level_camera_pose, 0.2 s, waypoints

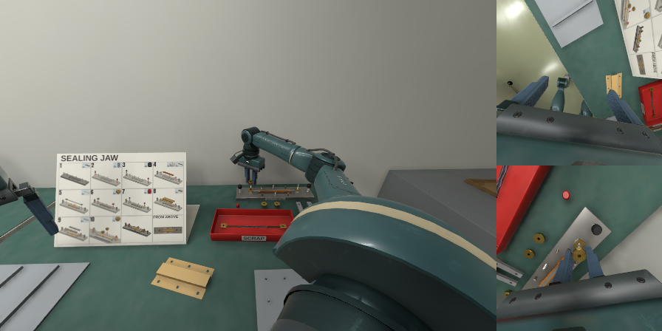R 12 405 622, 1 100 0, -80 0 59, 24. L -378 226 156, 0 100 0, 63 0 78, 110. Base. Head -51 28. Camera 1314, 0 47 88, 100 0 0
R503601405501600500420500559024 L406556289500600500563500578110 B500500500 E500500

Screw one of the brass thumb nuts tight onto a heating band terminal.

R503603405501600500420500559019
